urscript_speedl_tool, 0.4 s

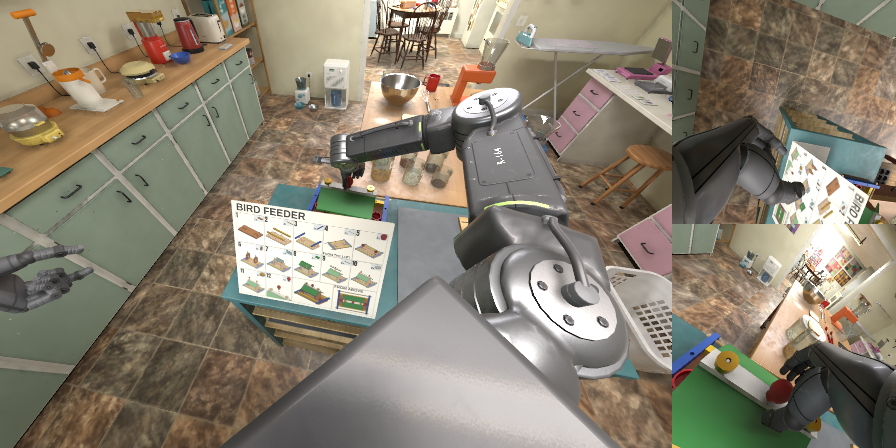R 42 503 576, 1 100 0, 35 0 94, 48, tips 13 9 104, 17 70 105, 3 70 106, -11 70 102, -23 72 92. L -423 331 178, 60 40 69, 32 -91 25, 25, tips 13 -13 105, 13 -66 106, 6 -37 62, -8 -34 56, -18 -33 50. Base. Head -35 52. Camera 686, 0 79 61, 100 0 0

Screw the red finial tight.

speedl(in_tool([-0.001, -0.003, 0.001, 0.02, 0.00, -1.72]), a=5) # right
rq_move(102) # right
set_thumb([0.000, 0.000, 0.000]) # right
set_index([0.000, 0.000, 0.000]) # right
set_middle([0.000, 0.000, 0.000]) # right
set_ring([0.000, 0.000, 0.000]) # right
set_little([0.000, 0.000, 0.000]) # right
speedl(in_tool([-0.001, 0.001, 0.000, 0.00, 0.00, 0.00]), a=5) # left
rq_move(175) # left
set_thumb([0.000, 0.000, 0.000]) # left
set_index([0.000, 0.000, 0.000]) # left
set_middle([0.000, 0.000, 0.000]) # left
set_ring([0.000, 0.000, 0.000]) # left
set_little([0.000, 0.000, 0.000]) # left
set_base([0.000, 0.000, 0.000])
set_head([0.00, 0.00])
